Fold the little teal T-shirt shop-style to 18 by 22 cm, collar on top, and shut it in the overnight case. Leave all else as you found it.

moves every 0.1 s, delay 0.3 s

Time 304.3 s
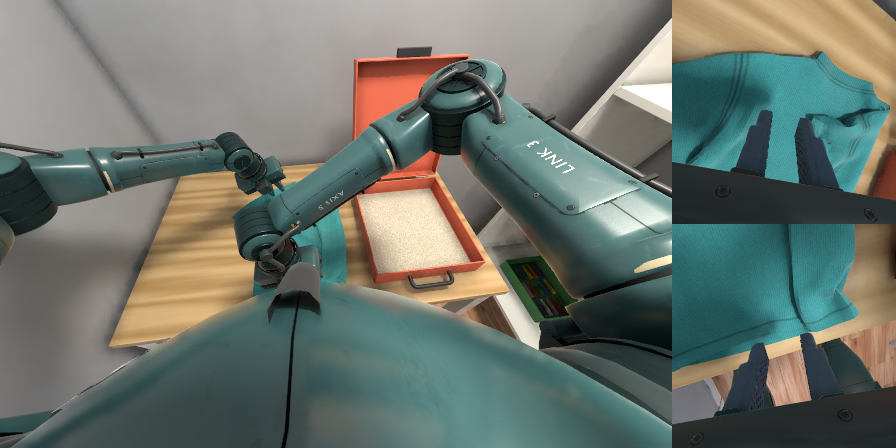C554 R480619294519598502597481513039e533535318 L451619368515591539590472532024e399545292

R476504495500500504500 L476502493491493502500
R478504496500500504500 L478503492491493502500
R480503496500500503500 L479504492492493502500
R482503496500500503500 L481504493493492501500
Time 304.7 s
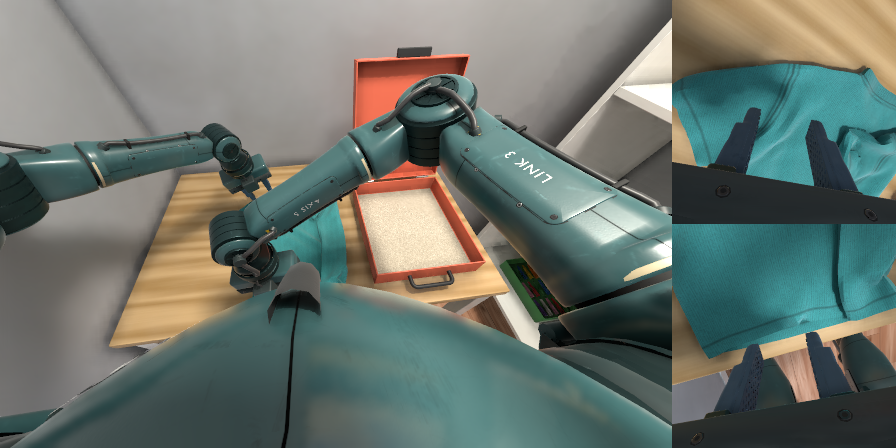C554 R469620292513599501598487513040e527538316 L440620365508596526587481545043e398544292

R483505496 L481504494493492501500
R484508497499500502500 L483506493494493501500
R484510497499500502500 L484508492494493501500
R485511497500500503500 L485509492495492500500
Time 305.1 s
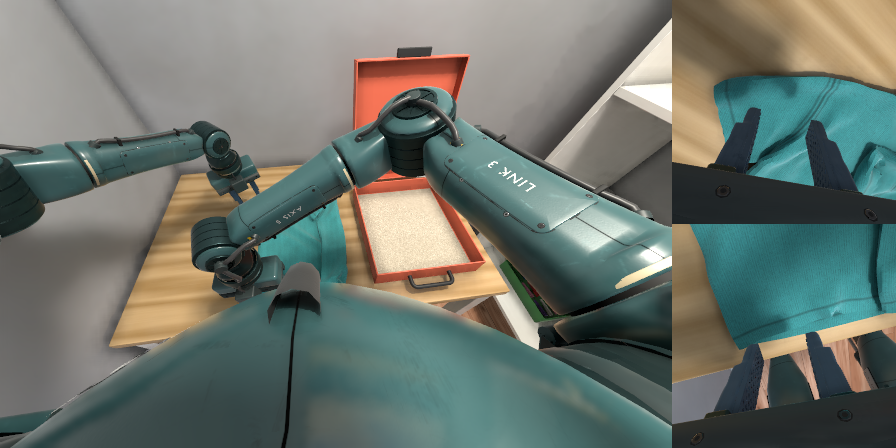C554 R462622290510600501599490513040e522540314 L432622362504599516582488556043e397545291

R487511497 L486510492495492500500
R488511497500500502500 L487512492496493500500
R489510498 L490512493497494500500
R494507499 L494507496498496499500
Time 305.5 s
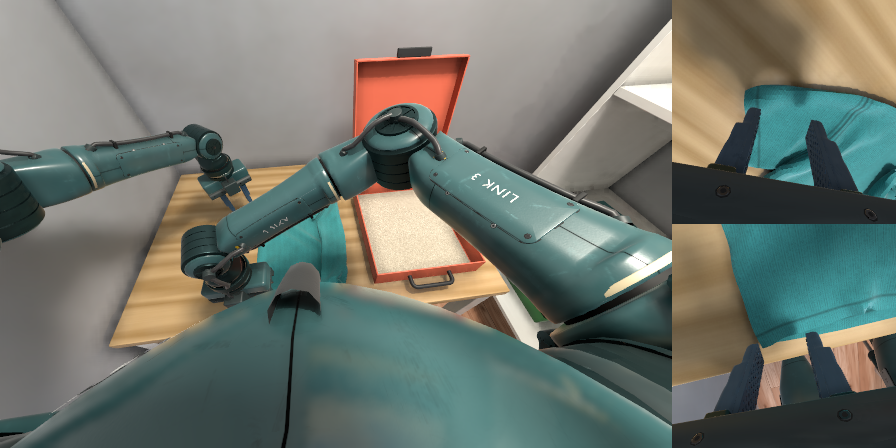C554 R455627289507600501599493513040e517544311 L425626358502600508575493566043e396547290

hold
R500500500
L500500500
R500500500 L500501500
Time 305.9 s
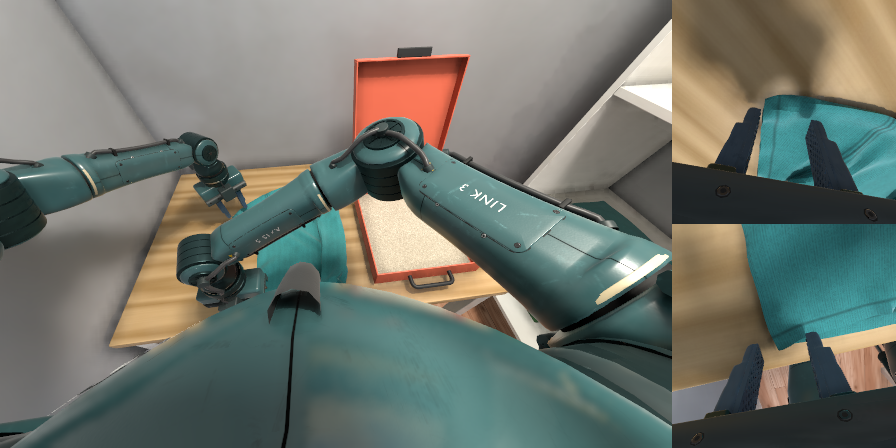C554 R453629288506600500599494513040e515546310 L423629357503600506572494570043e395548289

R501504500 L500504500
R501508500 L500508499
R501510500e501511500 L500511499
R501510500e502514500 L500511500
R501510501e504516500 L500511501
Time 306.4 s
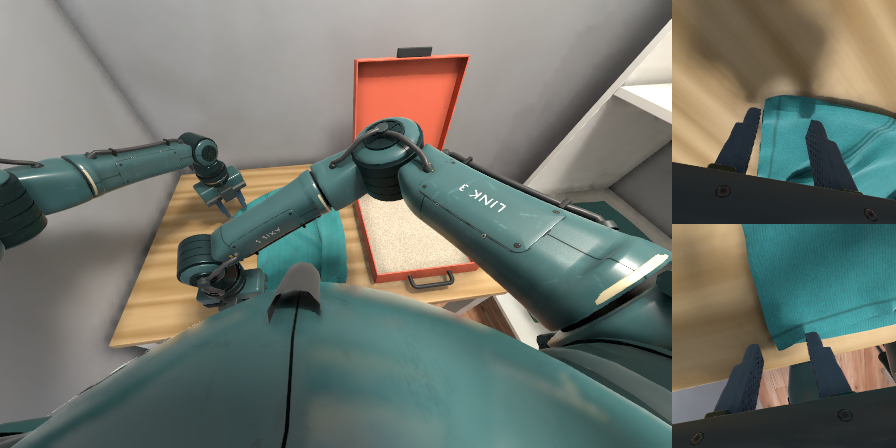C554 R453630288506600500599494513040e515547310 L423630357503600506572494569043e395549289

R501508501e503513499 L500509501
R501507500 L500508500
L500503500
hold
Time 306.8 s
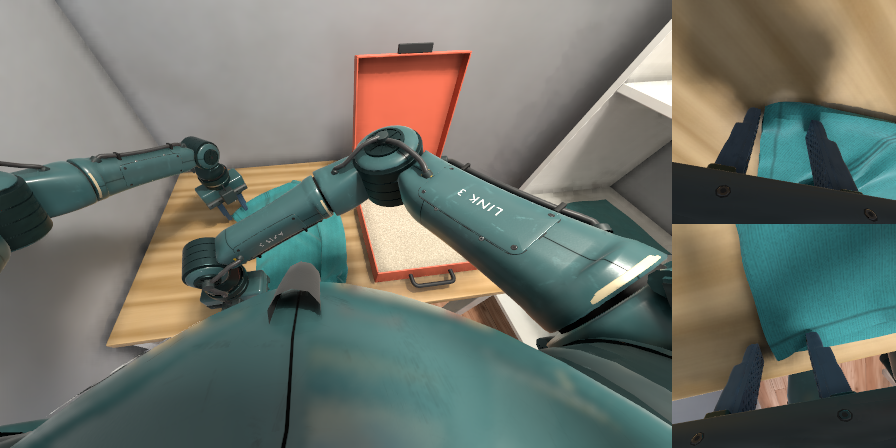C554 R453633288506600500599494513040e516551309 L423632357503600505572494570043e396551289

hold
R503501500500500500487 L502501502500500501487
R505501501 L504501503
R504500501
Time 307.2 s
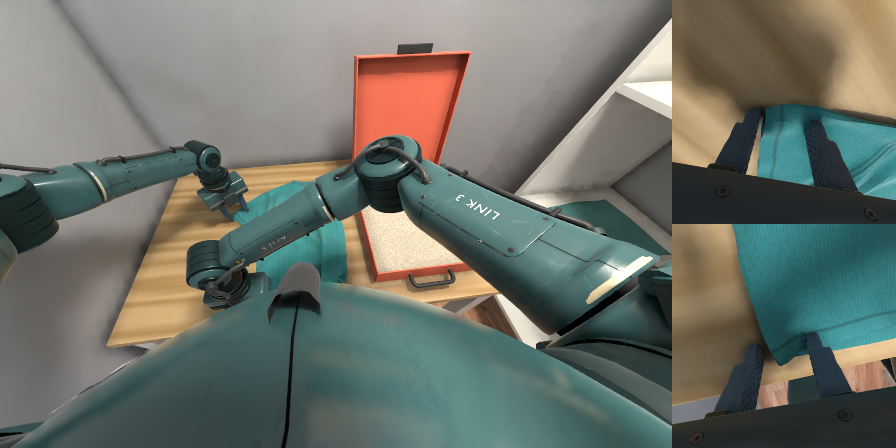C554 R453634288505600500599495513040e516552309 L423633357503600506572494569042e396551290

L501501500
R500501500
hold
hold
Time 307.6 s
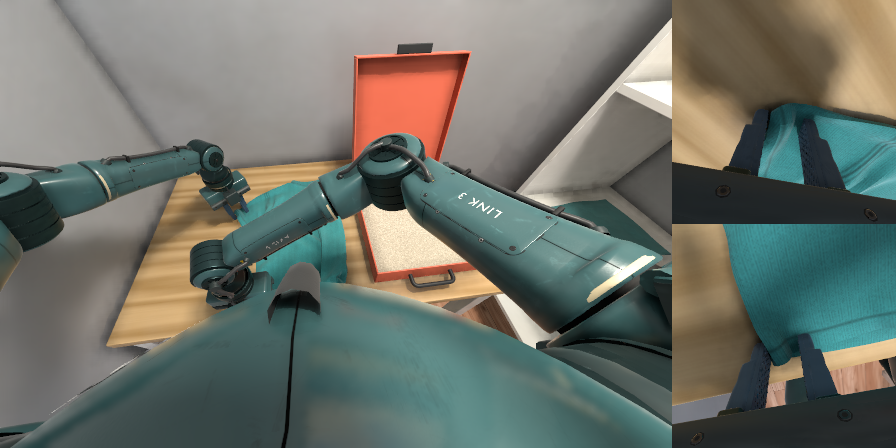C554 R455634289506600500599494513027e518552310 L424633358502600506572495570029e398551290

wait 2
R503500500500500500490 L502501502500500500490
R506500501500500500490 L504501504500500500490
R505500501500500500490 L504501503499500500490
L501501501499500500494
hold
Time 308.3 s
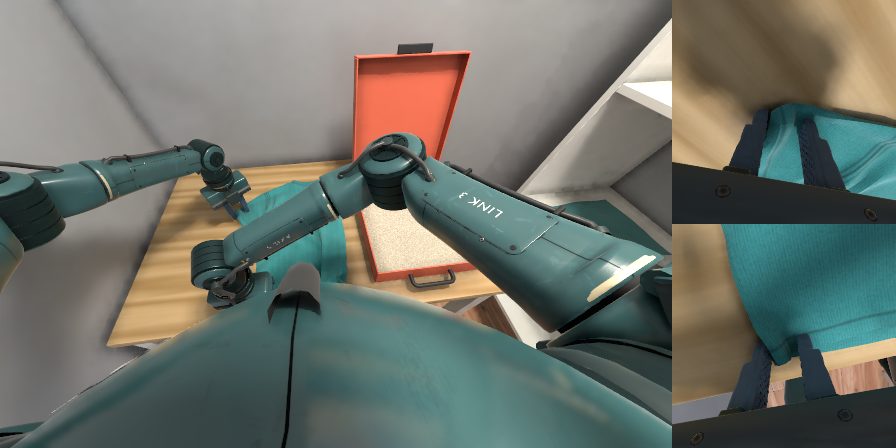C554 R456634289506600501599494513017e519551311 L425633359502600506572494570021e399551291

hold
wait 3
L500501500500500500504
hold
L500501500500500500497
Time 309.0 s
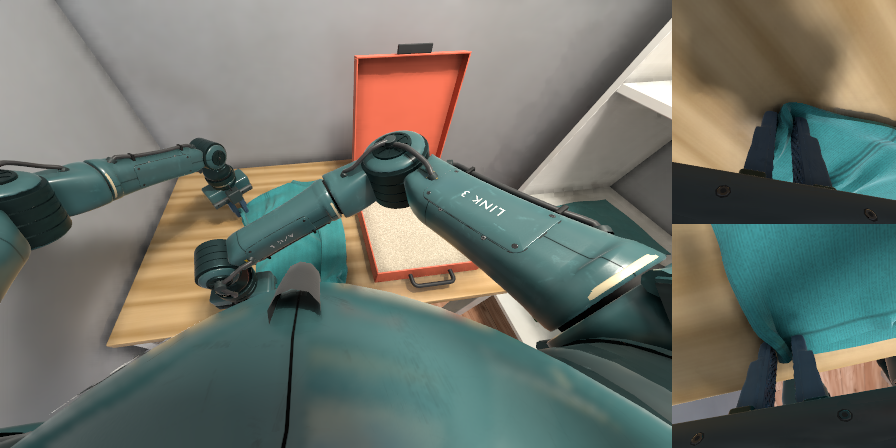C554 R456633289506600500599494513015e519551311 L425633359502600505572495570015e399552291

hold
hold
hold
hold
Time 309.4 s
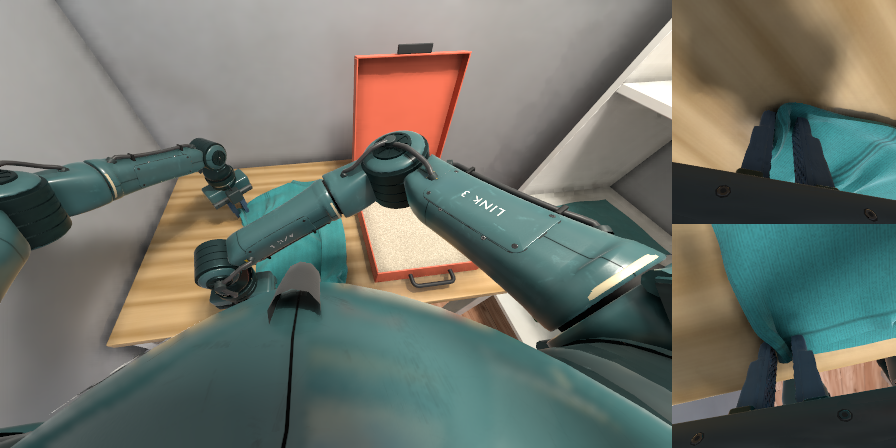C554 R456633289506600500599494513015e519551311 L425633359502600506572494570015e399552291

hold
hold
L499501500500500500504
hold
hold
L500501500500500500497
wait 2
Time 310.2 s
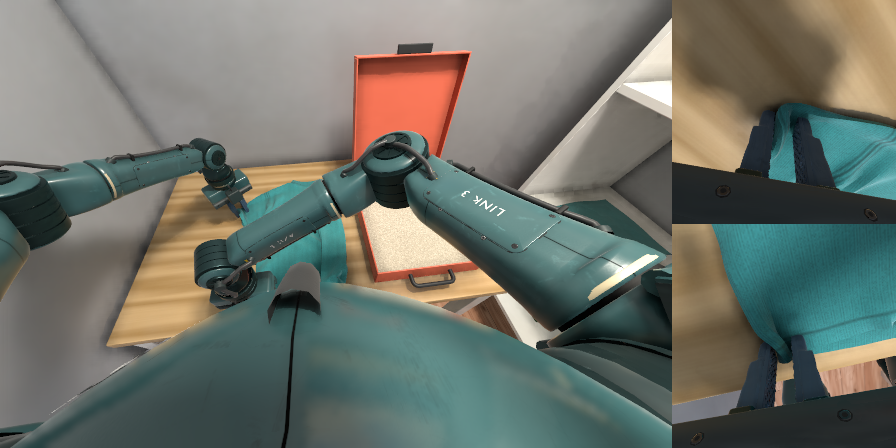C554 R456633289506600500599494513015e519551311 L425633359502600506572494569019e399552291

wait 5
R502500500500500500492 L501501501500500500492
R503500501500500500492 L503501502500500500492
R503500501500500500493 L503501502500500500493
hold
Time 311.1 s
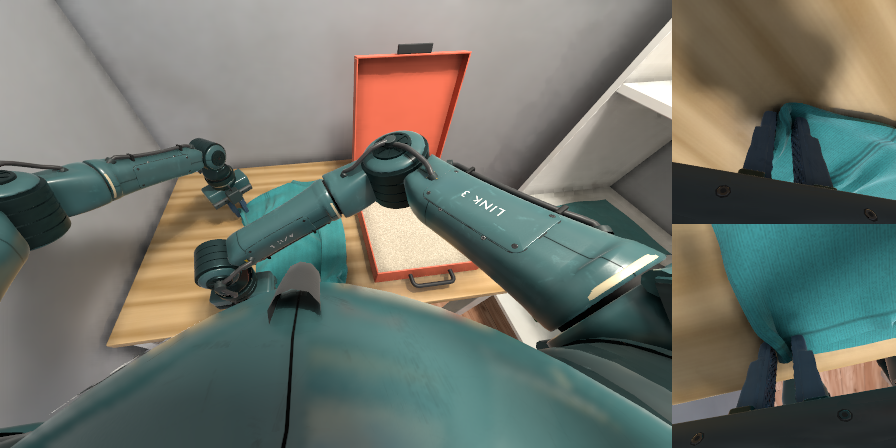C554 R456633289506600500599494513015e519551311 L425633359502600506572494569016e399552291

R500500500500500500495 L500501500
hold
L500501500500500500495
hold
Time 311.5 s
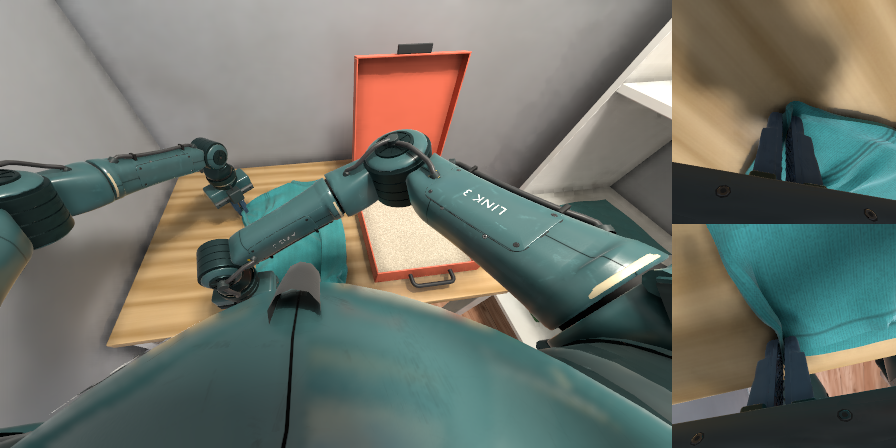C554 R457633289506600500599494513003e520551311 L426633360503600506572494570006e400552292

hold
hold
hold
R500498501500500501500 L501492501501502502500
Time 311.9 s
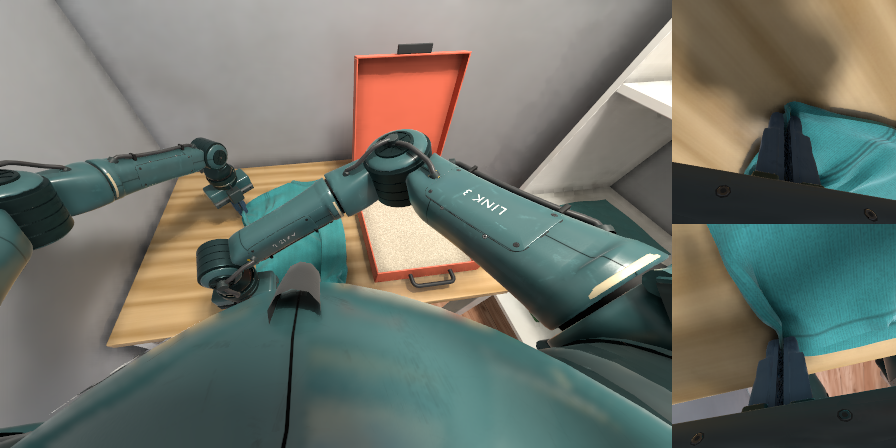C554 R457633289506600501599494513002e520551311 L426633359503600506572494570003e400552292

R500495501500500502500 L501484502503504503500
R501494501499500503500 L503479504504505504500
R502494500499500503500 L504480504503505504500
R503495500499500503500 L505480505504506504500
R503495500500501503500 L505481504504506503500
R502496499500500503500 L505481503504506504500e497486499
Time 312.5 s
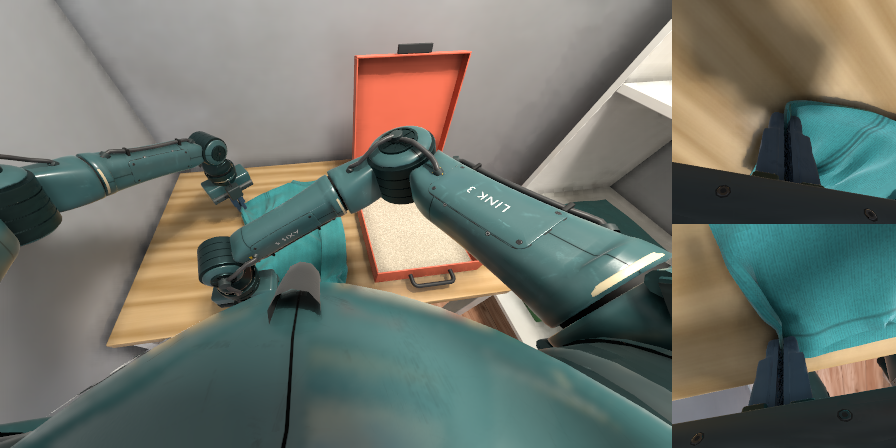C554 R457631289503600500599497513002e522550313 L427627360499600510575495565003e398547291

R502495499500500504500 L506483503504507504500e500486502
R502496500499500504500 L508484504504508504500
R503496501499500504500 L511484504504508504500
R504497502499500504500 L514484504505508505500
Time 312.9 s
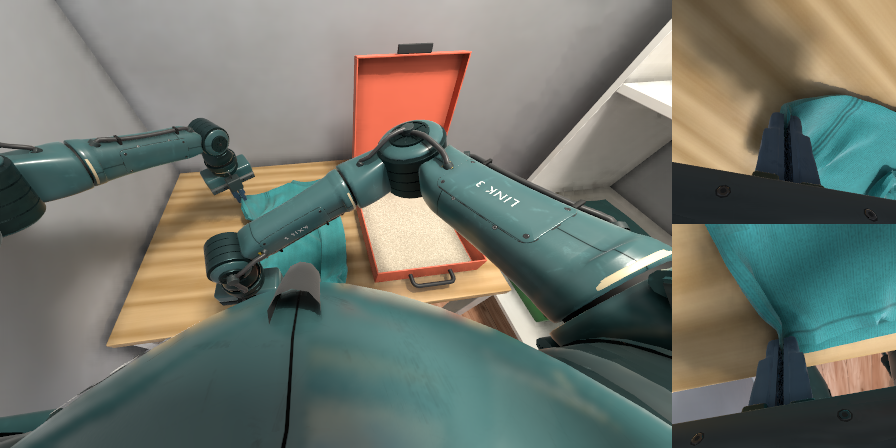C554 R459629289497600500599503513002e525549314 L429618362494598517582495557003e397542292

R504496501499500505500 L517483505505508505500
R505496501499500505500 L522484505505509505500
R505496501499500505500 L524485505505510506500
R506498501500500505500 L524488504505509506500
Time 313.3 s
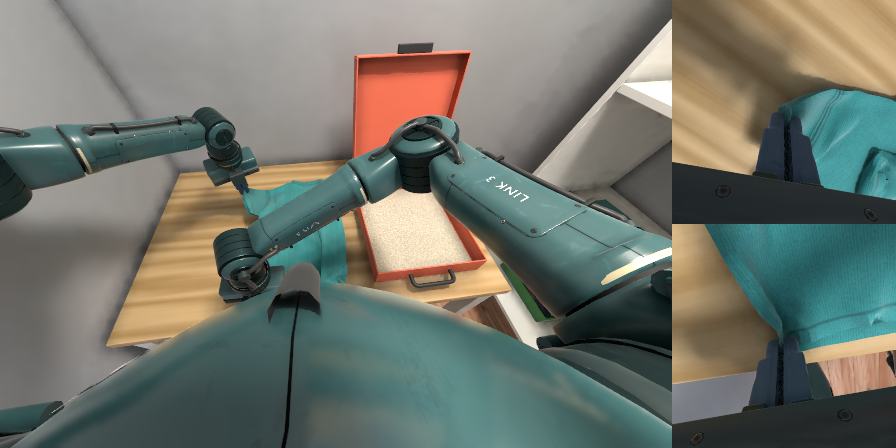C554 R460628289492600498599508513002e530548316 L433612364490597523587497548003e399538293

R505499501500500505500 L525489504504509505500
R506499500499500505500 L525492504503509505500
R505499500499500505500 L524495504503509505500
R504500500499500505500 L523499504502509504500e517496508
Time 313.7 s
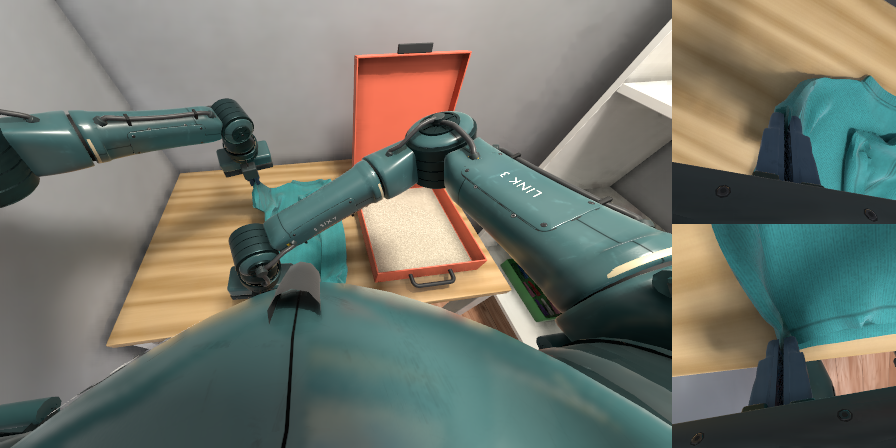C554 R462626290485599498598515513002e536548318 L443606366486594531593502537003e404535296

R503500500499500505500 L522501504502509504500
R504500500499500505500 L522503504501508504500
R503501500500500505500 L521506504501508505500
R503502501500500505500 L521508504500508505500
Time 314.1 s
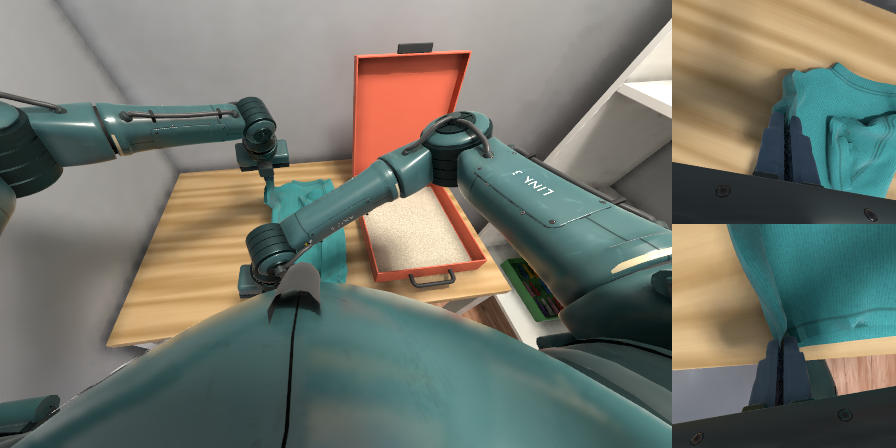C554 R464626290478597496597522513002e542549319 L453605367484592536597507524003e410534299

R502501501499500505500 L521509503500508504500
R503501501499500505500 L520509502500507504500
R502501500499500505500 L518509502500506504500
R502501500499500505500 L517510502500506504500
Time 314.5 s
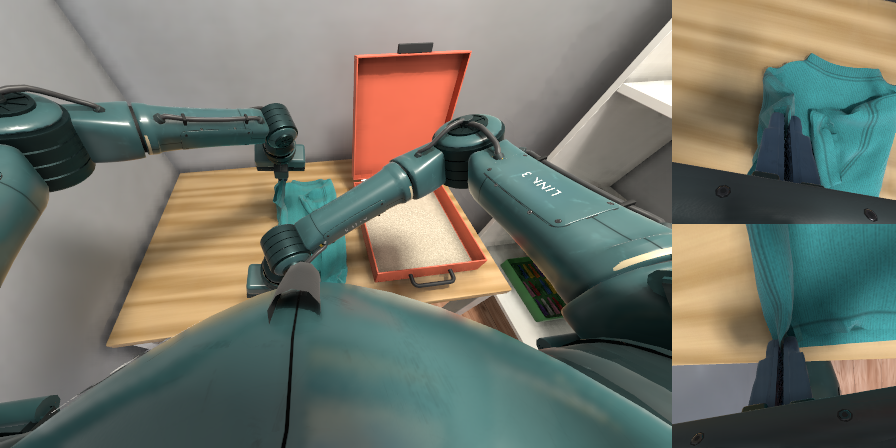C554 R465627290470595496595530513002e547550319 L463608369482590539598514512003e419536302

R502501501500500504500 L515511502500505503500
R503502500500500504500 L514513502500505503500
R502502500499500504500 L514514502499504503500
R502502500499500504500 L513515502499504503500
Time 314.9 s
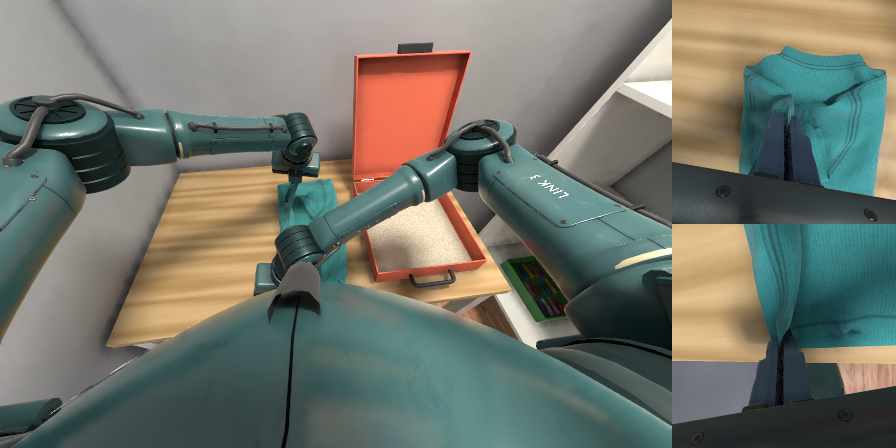C554 R466627290465593494593536512002e552552319 L469611370481589540598519504003e426538304

R502503500500500503500e508501500 L512517502500504503500
R502503500500500503500 L510518502500503502500
R502503500500500503500 L510518501499502502500
L506512501
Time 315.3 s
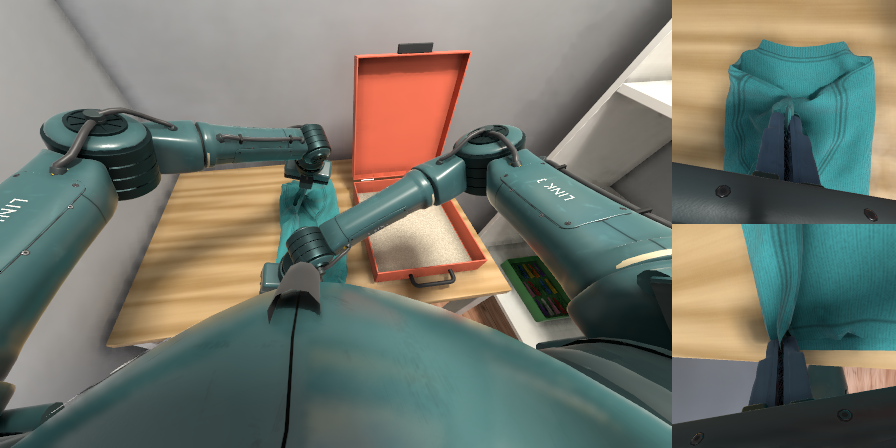C554 R467628290459591494590541512002e555554319 L475618371479589541597524498003e433543305

R501501500 L502505501500501501500
hold
hold
hold
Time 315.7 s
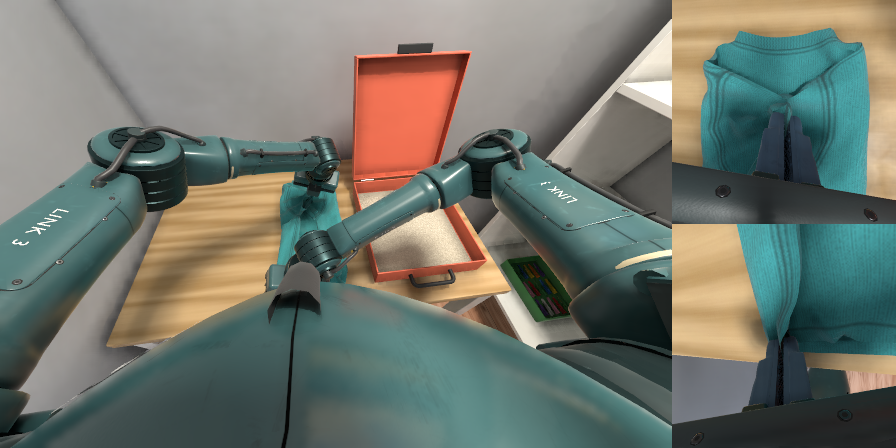C554 R467629290457590494589544512002e557555319 L478623372478589540597525496003e438547304

hold
R502501500499500502500 L502502500500501501500
R505502501499500503500 L504506500
R508503501500500503500 L506508500499501502500
R508503501500500503500 L505508500499502502500
R508503501499500504500 L505508500
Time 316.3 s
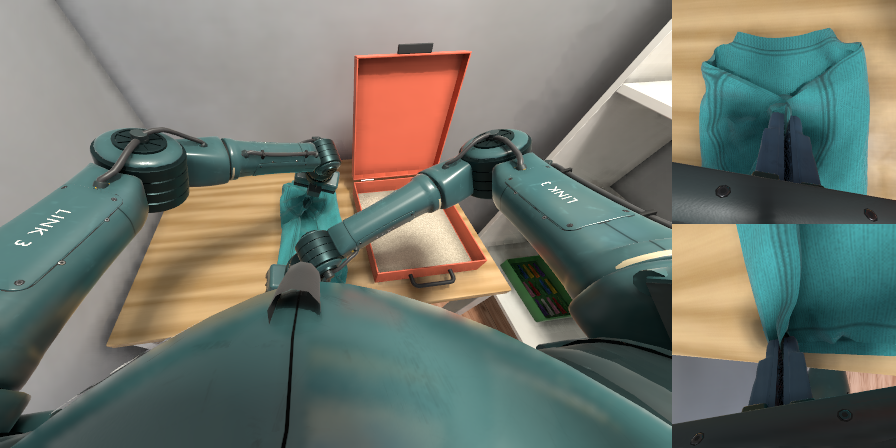C554 R468630290455589493588545512002e559555318 L479624372478589541596526495003e439547304

R507502500 L504507501500502501500
R504501500500500502500 L503505500
hold
R500500500 L500500500
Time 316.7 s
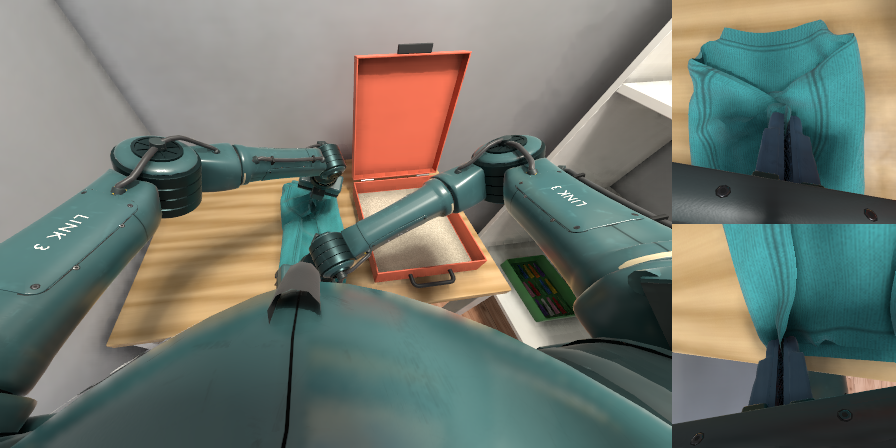C554 R471631291452587493586549511002e565557317 L480627372477589540596528493003e443550304

hold
hold
hold
R498499500500500500517 L497499501500500500519
R496498499 L494499501
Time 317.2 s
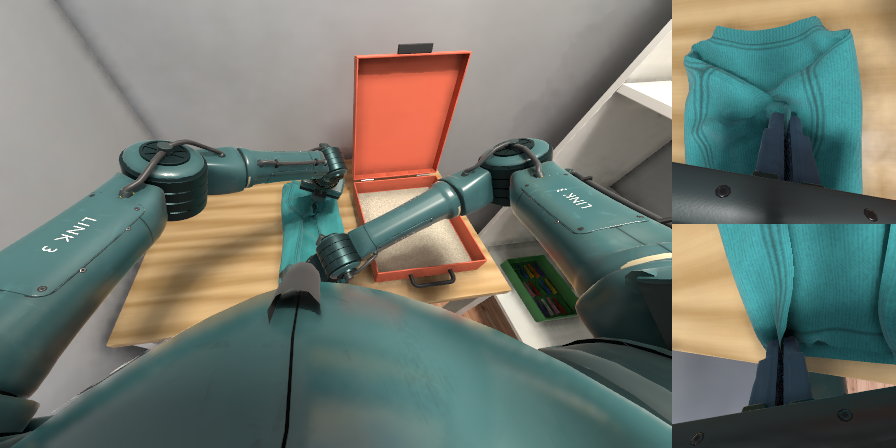C554 R472631291451587493586550511002e566557317 L481628372477589540596528492003e443550304

R496498499 L494499501
R498499500
hold
hold
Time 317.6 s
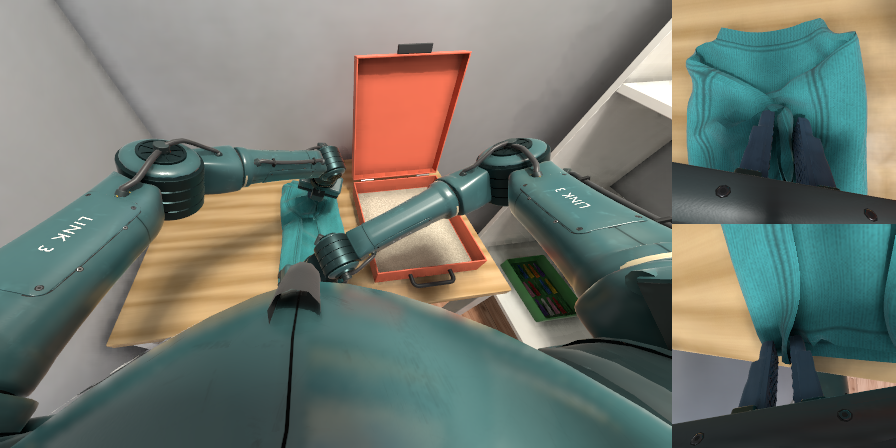C554 R471630290451587493586550512019e565557317 L479628372477588540596528492022e442550304

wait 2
R506500501e504494501 L505499500500500498500
R512499502e509493500 L510499501500500497500
R514499502500500499500 L511498501500500496500
R514499501500500498500 L510497500500500495500
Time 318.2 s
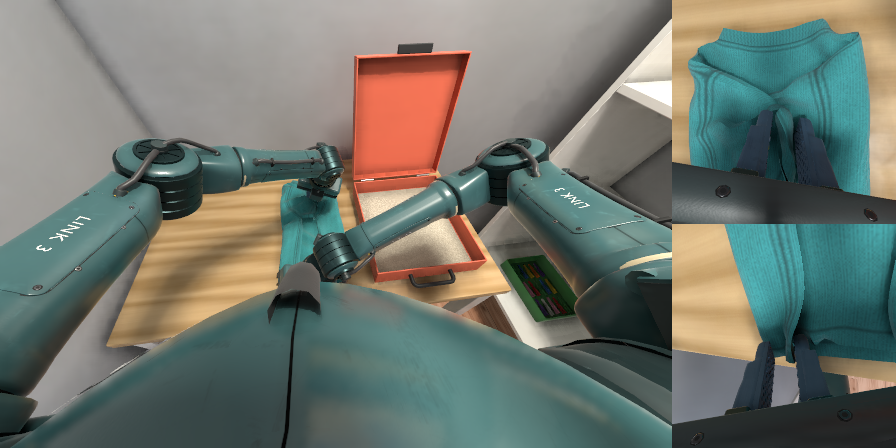C554 R471630291451587493586550511019e565557317 L480628372478589540596528492022e442550304

R513498501500500497500 L507496500501500495500e497493501
R511497501500500497500 L506495500501500495500e495494501
R510497502501500497500 L504494499501499495500e491495500
R510496502501499496500 L502492499501498494500
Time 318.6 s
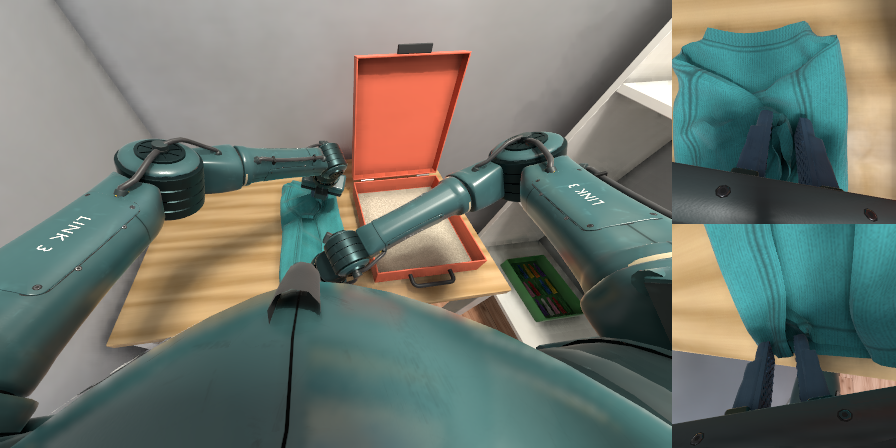C554 R478629291453588493587547511019e570554317 L484627372484590541598521492022e442549304

R508493502502497495500 L501490498501497494500
R507492501502496494500 L502489497501496494500
R507490501503495493500 L501487496501495494500
R507488502503495492500 L501485496501495494500
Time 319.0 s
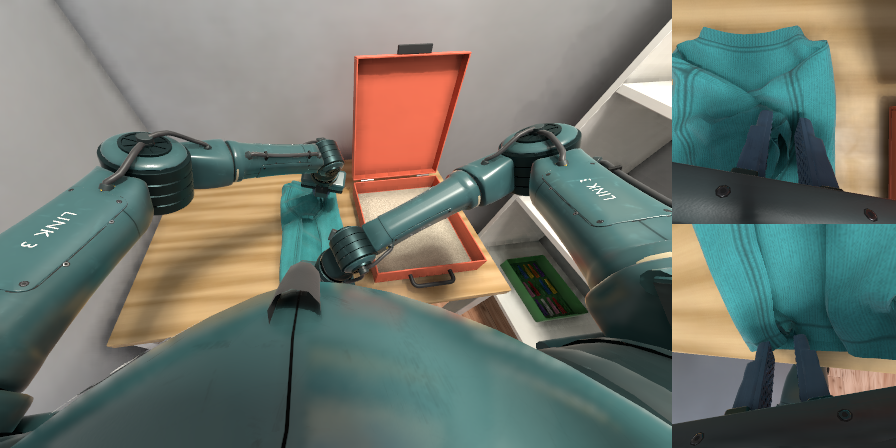C554 R481628292458590494589543514019e571550318 L485624372490590542599514495022e438547304

R505486502503494491500 L501483496502494494500
R504486502503494491500 L502484496501493494500
R503491501502496494500 L501490497
R501497501501498498500 L500496499500498499500
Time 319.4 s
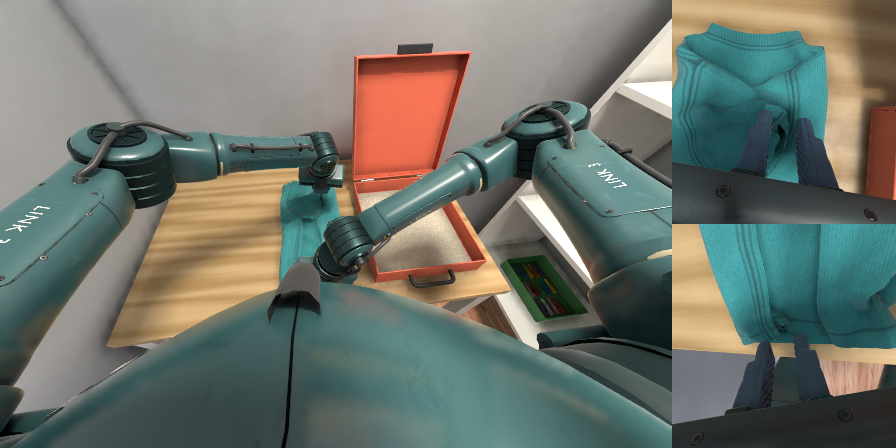C554 R484622293470595495592531523019e567543320 L486617370495590544600504504022e433544304

hold
hold
hold
hold
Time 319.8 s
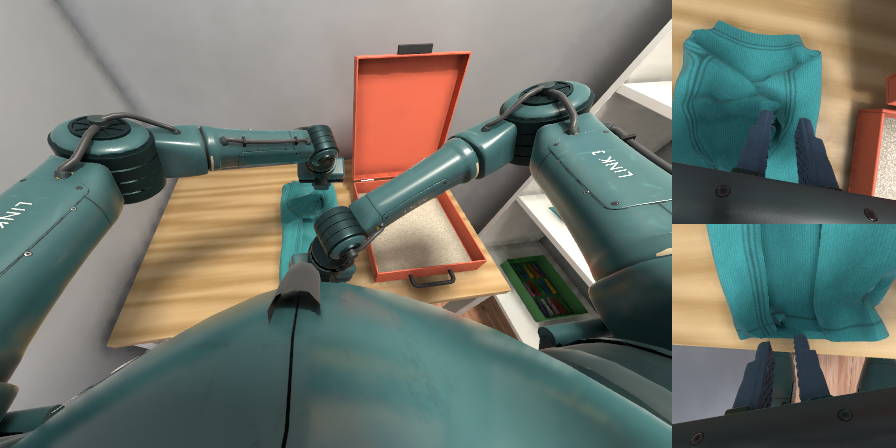C554 R485621293473596496593527526019e565540320 L486615369495590544600502507022e431543304

R499500500 B500499500
R498500500 L498500500 B500498500
R497500500 L497500500 B499497500
R495500500 L495500500 B499495500
R493500500e492499501 L493500500 B499494500
R492500501e491499501 L491500501 B499492500
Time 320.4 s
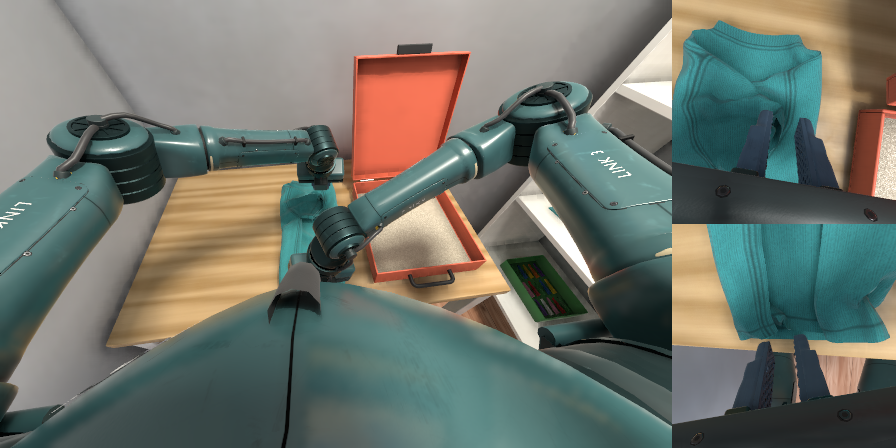C554 R484621293473596496593527526019e564540320 L485615369495590543600502507022e431543304

R490500501e490500501 L490500501 B498490500
R489499500e489499501 L489500501 B498489500
R488500500 L489500500 B497488500
R487500501 L487500501 B497487500
